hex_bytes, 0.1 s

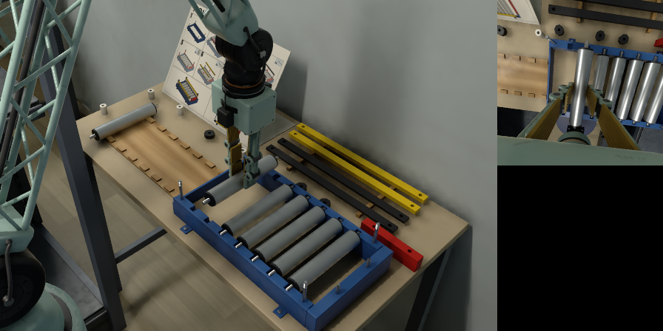R -12 856 970, -1 100 1, 68 2 -73, 37. Camera 990, 0 65 76, 100 0 0

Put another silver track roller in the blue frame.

80480F86F800800800D81
